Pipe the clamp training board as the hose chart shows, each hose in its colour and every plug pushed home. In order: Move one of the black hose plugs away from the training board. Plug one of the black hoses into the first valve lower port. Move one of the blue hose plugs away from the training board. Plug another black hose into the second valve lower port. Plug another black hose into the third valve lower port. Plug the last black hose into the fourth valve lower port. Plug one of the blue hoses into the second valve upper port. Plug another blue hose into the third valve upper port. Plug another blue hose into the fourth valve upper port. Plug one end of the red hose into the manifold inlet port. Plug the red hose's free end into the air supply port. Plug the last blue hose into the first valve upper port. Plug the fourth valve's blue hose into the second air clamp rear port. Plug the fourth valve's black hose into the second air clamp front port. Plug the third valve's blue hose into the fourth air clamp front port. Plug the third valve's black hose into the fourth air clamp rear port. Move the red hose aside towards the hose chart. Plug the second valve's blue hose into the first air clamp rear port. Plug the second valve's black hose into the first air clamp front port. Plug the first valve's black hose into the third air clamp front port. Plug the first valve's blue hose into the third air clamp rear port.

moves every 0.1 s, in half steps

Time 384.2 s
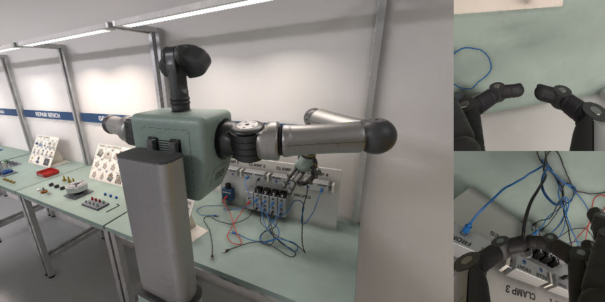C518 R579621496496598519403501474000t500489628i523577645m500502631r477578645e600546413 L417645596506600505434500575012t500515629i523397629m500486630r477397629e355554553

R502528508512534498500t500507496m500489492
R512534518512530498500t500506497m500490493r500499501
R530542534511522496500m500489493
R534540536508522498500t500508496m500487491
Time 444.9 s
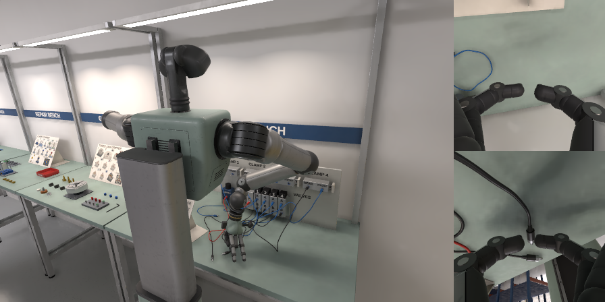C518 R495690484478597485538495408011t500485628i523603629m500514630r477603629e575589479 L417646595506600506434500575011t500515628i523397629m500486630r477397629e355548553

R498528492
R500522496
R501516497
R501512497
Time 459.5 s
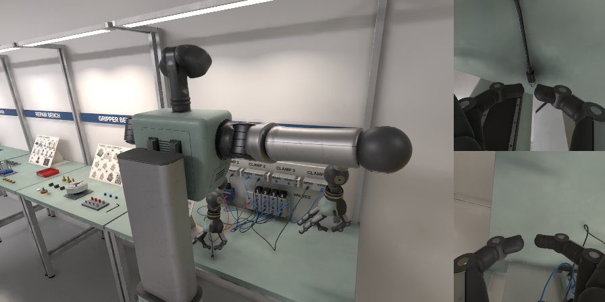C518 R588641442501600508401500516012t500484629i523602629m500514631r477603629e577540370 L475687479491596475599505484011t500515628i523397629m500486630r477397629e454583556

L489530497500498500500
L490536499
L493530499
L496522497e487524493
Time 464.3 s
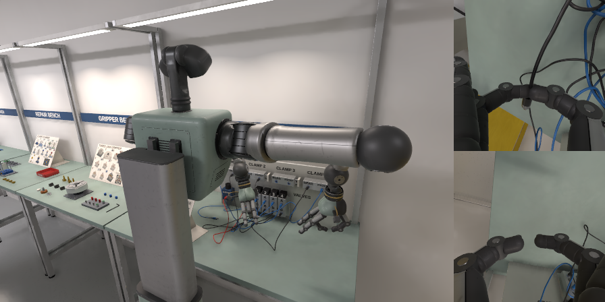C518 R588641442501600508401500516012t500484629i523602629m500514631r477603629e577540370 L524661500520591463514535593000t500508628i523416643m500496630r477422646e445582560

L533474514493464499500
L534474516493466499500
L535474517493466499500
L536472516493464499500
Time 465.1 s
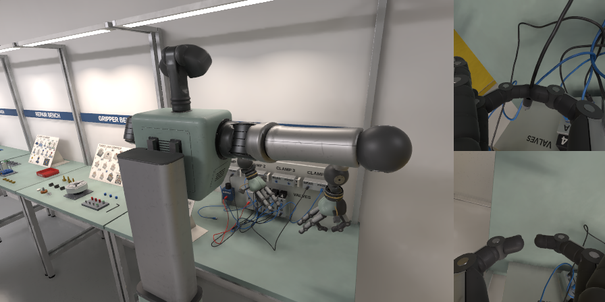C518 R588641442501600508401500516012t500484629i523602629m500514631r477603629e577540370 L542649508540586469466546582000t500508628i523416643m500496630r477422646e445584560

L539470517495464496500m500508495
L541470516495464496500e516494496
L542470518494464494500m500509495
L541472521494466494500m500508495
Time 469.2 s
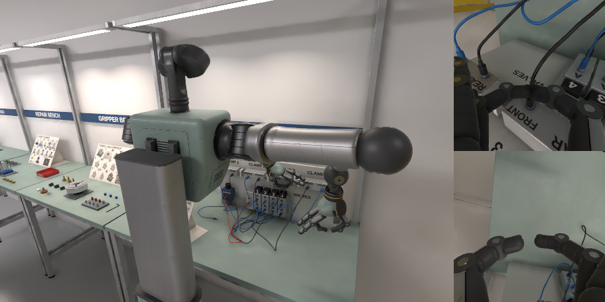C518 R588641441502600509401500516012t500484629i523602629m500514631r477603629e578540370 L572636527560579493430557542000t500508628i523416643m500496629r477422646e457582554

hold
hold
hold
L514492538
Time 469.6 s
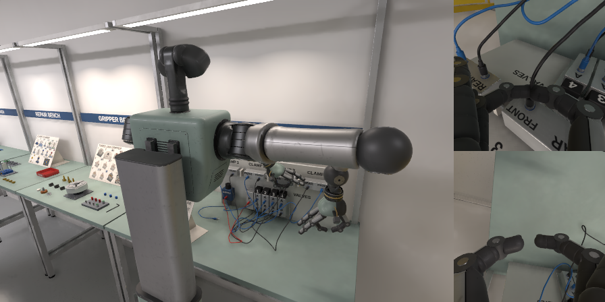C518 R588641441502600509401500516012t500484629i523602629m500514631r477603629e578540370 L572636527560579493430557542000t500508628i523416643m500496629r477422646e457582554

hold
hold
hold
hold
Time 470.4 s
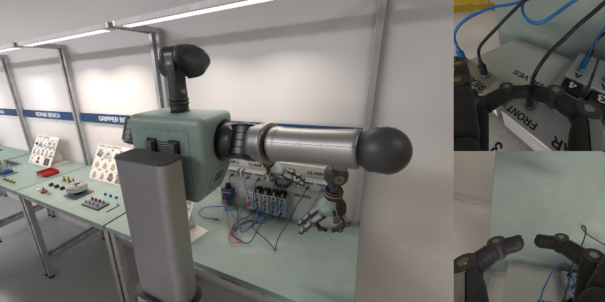C518 R588641441502600509401500516012t500484629i523602629m500514631r477603629e578540370 L572637527560579493430557542000t500508628i523416643m500496629r477422646e457582554

hold
hold
hold
hold
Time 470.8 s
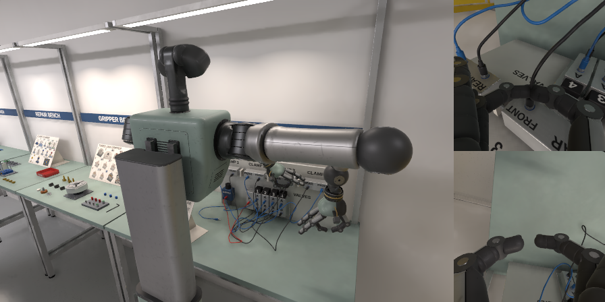C518 R588641441502600509401500516012t500484629i523602629m500514631r477603629e578540370 L572637527560579493430557542000t500508628i523416643m500496629r477422646e457582554

hold
hold
hold
hold
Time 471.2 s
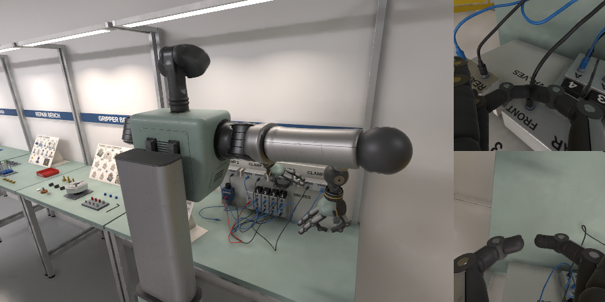C518 R588641441502600509401500516012t500484629i523602629m500514631r477603629e578540370 L572637527560579493430557542000t500508628i523416643m500496629r477422646e457582554

hold
hold
hold
hold
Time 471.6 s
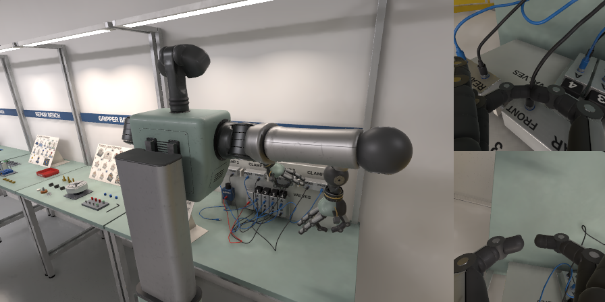C518 R588641441502600509401500516012t500484629i523602629m500514631r477603629e578540370 L572637527560579493430557542000t500508628i523416643m500496629r477422646e457582554

hold
hold
hold
hold
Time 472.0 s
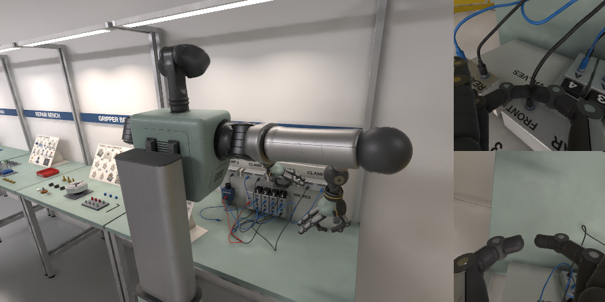C518 R588641441502600509401500516012t500484629i523602629m500514631r477603629e578540370 L572637527560579493430557542000t500508628i523416643m500496629r477422646e457582554

hold
hold
hold
hold
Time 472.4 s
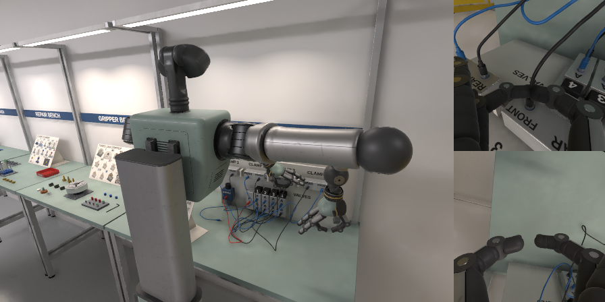C518 R588641441502600509401500516012t500484629i523602629m500514631r477603629e578540370 L572637527560579493430557542000t500508628i523416643m500496629r477422646e457582554

hold
hold
hold
hold
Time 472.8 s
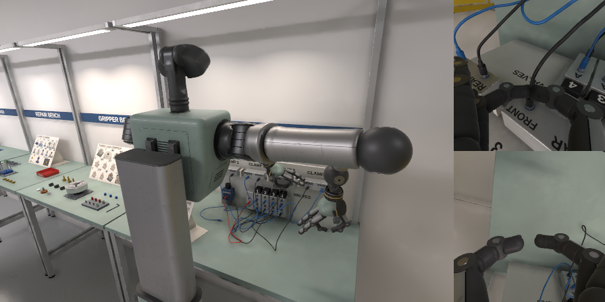C518 R588641441502600509401500516012t500484629i523602629m500514631r477603629e578540370 L572637527560579493430557542000t500508628i523416643m500496629r477422646e457582554

hold
hold
hold
hold
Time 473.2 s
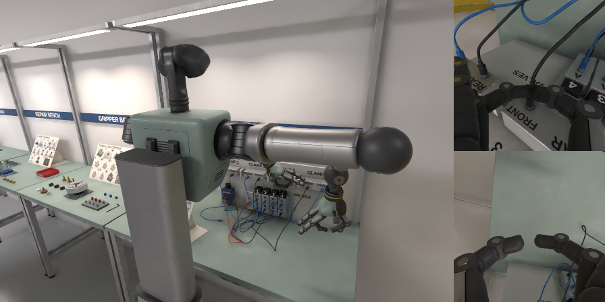C518 R588641441502600509401500516012t500484629i523602629m500514631r477603629e578540370 L572637527560579493430557542000t500508628i523416643m500496629r477422646e457582554

hold
hold
hold
hold
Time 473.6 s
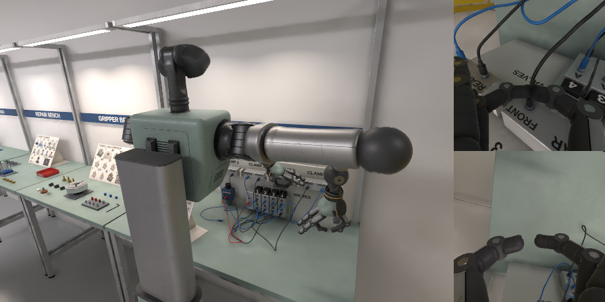C518 R588641441502600509401500516012t500484629i523602629m500514631r477603629e578540370 L572637527560579493430557542000t500508628i523416643m500496629r477422646e457582554

hold
hold
hold
hold
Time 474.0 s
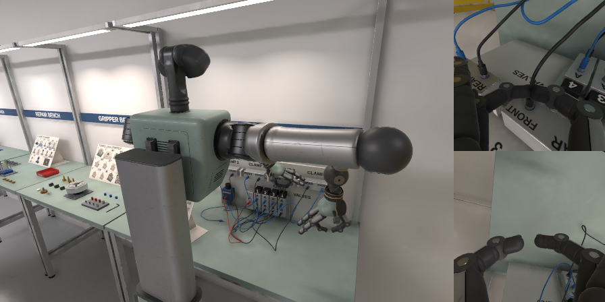C518 R588641441502600509401500516012t500484629i523602629m500514631r477603629e578540370 L572637527560579493430557542000t500508628i523416643m500496629r477422646e457582554

hold
hold
hold
hold
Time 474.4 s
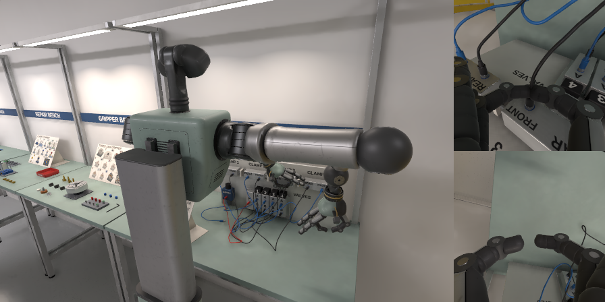C518 R588641441502600509401500516012t500484629i523602629m500514631r477603629e578540370 L572637527560579493430557543000t500508628i523416643m500496629r477422646e457582554

hold
hold
hold
hold
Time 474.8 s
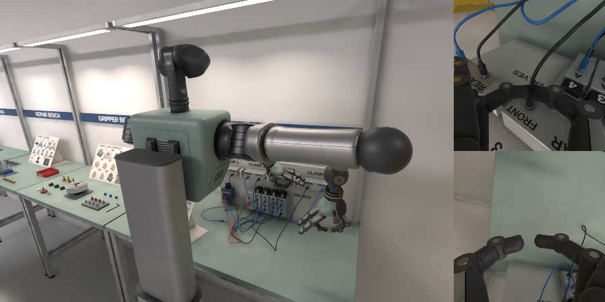C518 R588641441502600509401500516012t500484629i523602629m500514631r477603629e578540370 L572637527560579493430557543000t500508628i523416643m500496629r477422646e457582554

hold
hold
hold
hold
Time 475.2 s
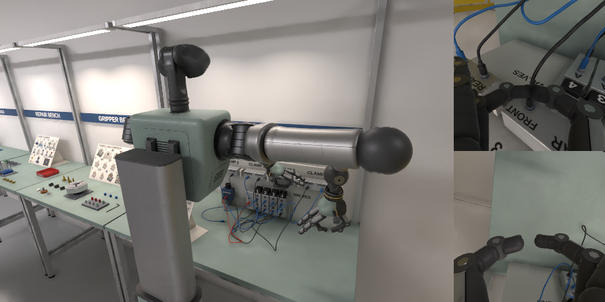C518 R588641441502600509401500516012t500484629i523602629m500514631r477603629e578540370 L572637527560579493430557543000t500508628i523416643m500496629r477422646e457582554

hold
hold
hold
hold
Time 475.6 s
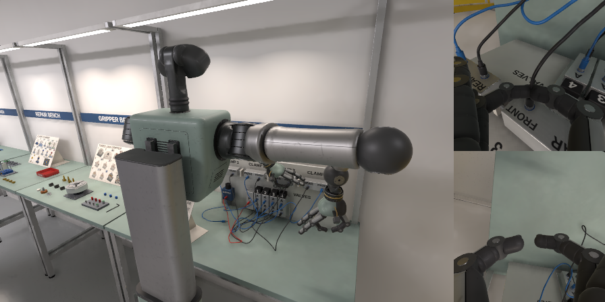C518 R588641441502600509401500516012t500484629i523602629m500514631r477603629e578540370 L572637527560579493430557543000t500508628i523416643m500496629r477422646e457582554

hold
hold
hold
hold
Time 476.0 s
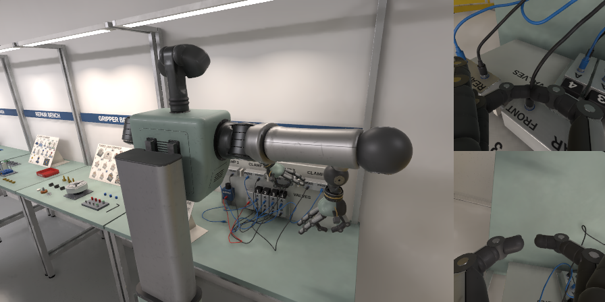C518 R588641441502600509401500516012t500484629i523602629m500514631r477603629e578540370 L572637527560579493430557543000t500508628i523416643m500496629r477422646e457582554

hold
hold
hold
hold
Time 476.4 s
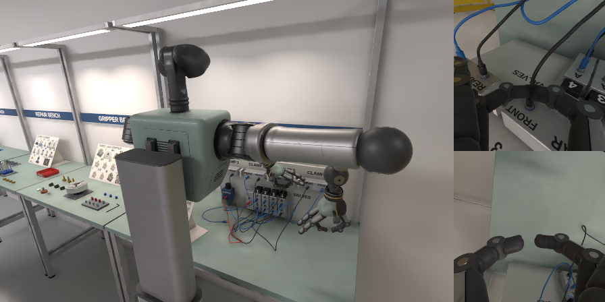C518 R588641441502600509401500516012t500484629i523602629m500514631r477603629e578540370 L572637527560579493430557543000t500508628i523416643m500496629r477422646e457582554

hold
hold
hold
hold
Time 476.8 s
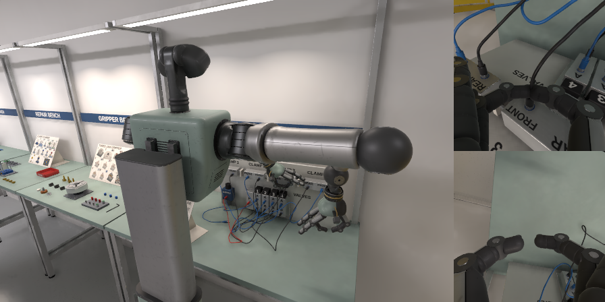C518 R588641441502600509401500516012t500484629i523602629m500514631r477603629e578540370 L572637527560579493430557543000t500508628i523416643m500496629r477422646e457582554

hold
hold
hold
hold
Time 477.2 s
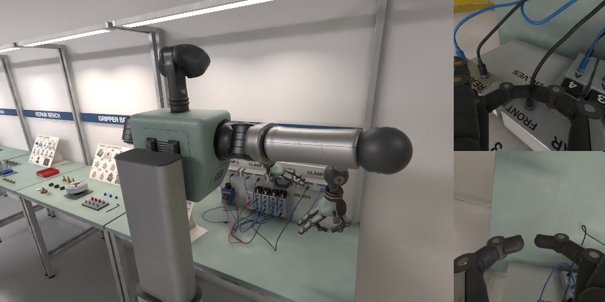C518 R588641441502600509401500516012t500484629i523602629m500514631r477603629e578540370 L572637527560579493430557543000t500508628i523416643m500496629r477422646e457582554

hold
hold
hold
hold
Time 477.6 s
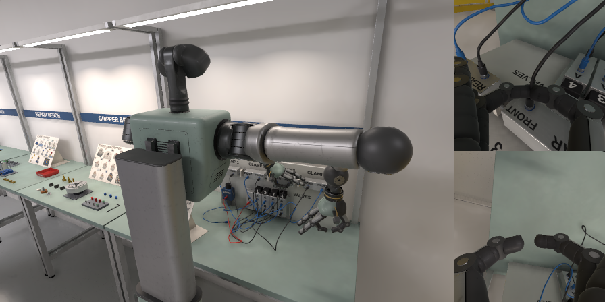C518 R588641441502600509401500516012t500484629i523602629m500514631r477603629e578540370 L572637527560579493430557543000t500508628i523416643m500496629r477422646e457582554

hold
hold
hold
hold
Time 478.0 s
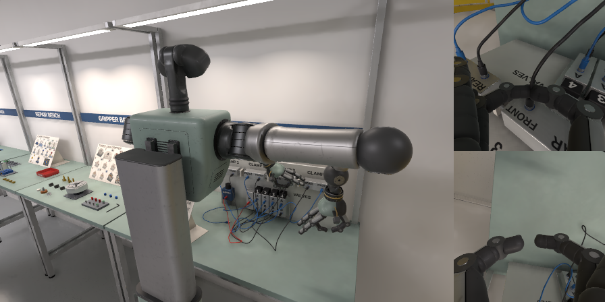C518 R588641441502600509401500516012t500484629i523602629m500514631r477603629e578540370 L572637527560579493430557543000t500508628i523416643m500496629r477422646e457582554

hold
hold
hold
hold
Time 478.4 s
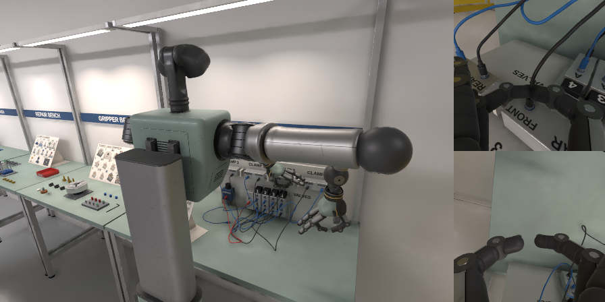C518 R588641441502600509401500516012t500484629i523602629m500514631r477603629e578540370 L572637527560579493430557543000t500508628i523416643m500496629r477422646e457582554

hold
hold
hold
hold
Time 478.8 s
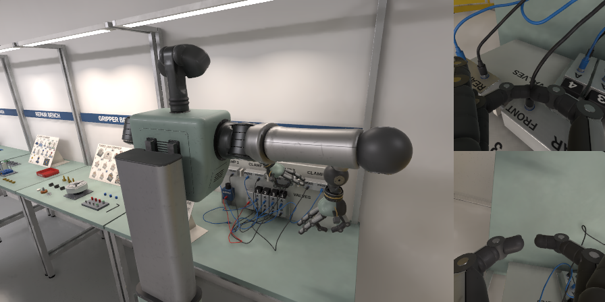C518 R588641441502600509401500516012t500484629i523602629m500514631r477603629e578540370 L572637527560579493430557543000t500508628i523416643m500496629r477422646e457582554

hold
hold
hold
hold
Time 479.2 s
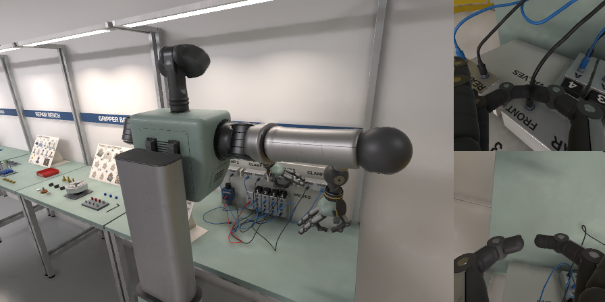C518 R588641441502600509401500516012t500484629i523602629m500514631r477603629e578540370 L571637527560579493430557543000t500508628i523416643m500496629r477422646e457582554

hold
hold
hold
hold
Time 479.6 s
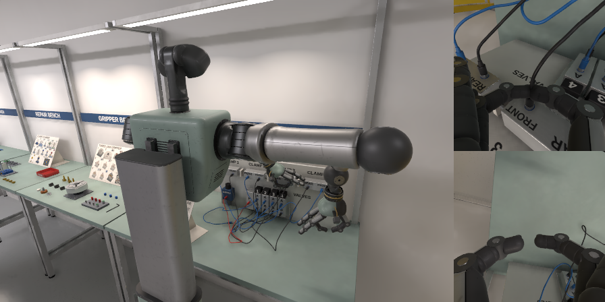C518 R588641441502600509401500516012t500484629i523602629m500514631r477603629e578540370 L571637527560579493430557543000t500508628i523416643m500496629r477422646e457582554

hold
hold
hold
hold
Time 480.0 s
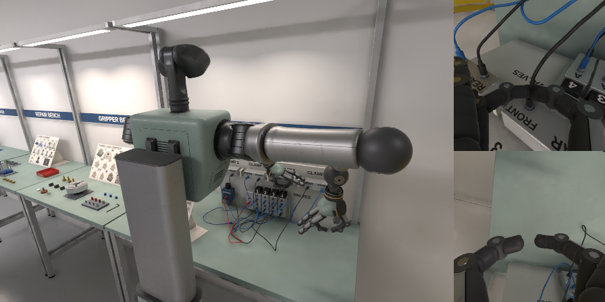C518 R588641441502600509401500516012t500484629i523602629m500514631r477603629e578540370 L571637527560579493430557543000t500508628i523416643m500496629r477422646e457582554

hold
hold
hold
hold
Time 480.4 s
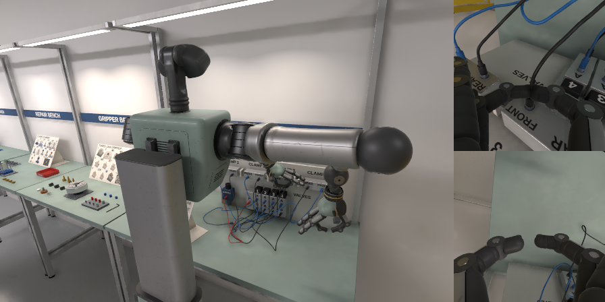C518 R588641441502600509401500516012t500484629i523602629m500514631r477603629e578540370 L571637527560579493430557543000t500508628i523416643m500496629r477422646e457582554

hold
hold
hold
hold
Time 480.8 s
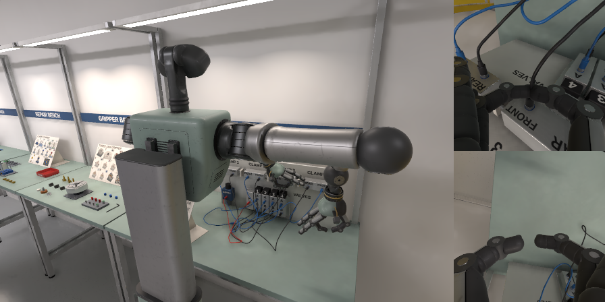C518 R588641441502600509401500516012t500484629i523602629m500514631r477603629e578540370 L571637527560579493430557543000t500508628i523416643m500496629r477422646e457582554

hold
hold
hold
hold
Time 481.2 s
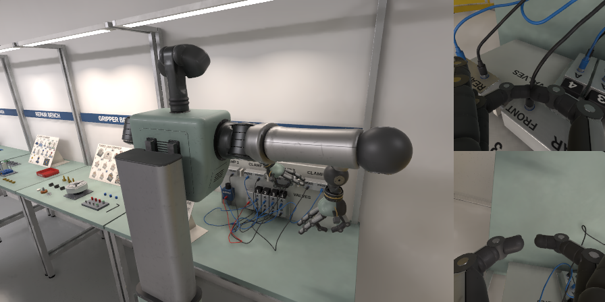C518 R588641441502600509401500516012t500484629i523602629m500514631r477603629e578540370 L571637527560579493430557543000t500508628i523416643m500496629r477422646e457582554

hold
hold
hold
hold
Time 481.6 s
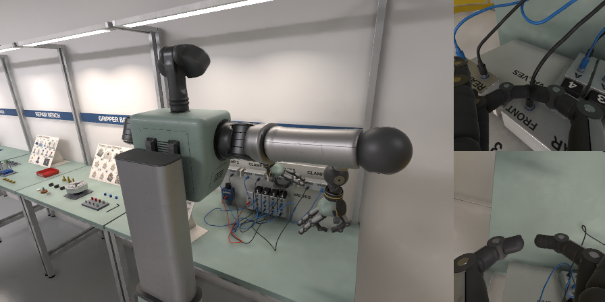C518 R588641441502600509401500516012t500484629i523602629m500514631r477603629e578540370 L571637527560579493430557543000t500508628i523416643m500496629r477422646e457582554

hold
hold
hold
hold
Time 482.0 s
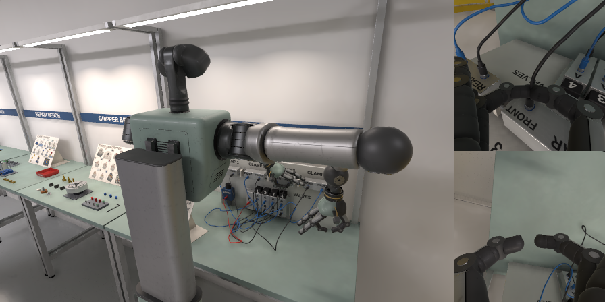C518 R588641441502600509401500516012t500484629i523602629m500514631r477603629e578540370 L571637527560579493430557543000t500508628i523416643m500496629r477422646e457582554

hold
hold
hold
hold
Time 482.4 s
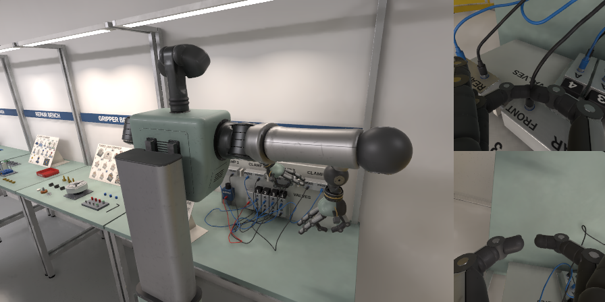C518 R588641441502600509401500516012t500484629i523602629m500514631r477603629e578540370 L571637527560579493430557543000t500508628i523416643m500496629r477422646e457582554

hold
hold
hold
hold
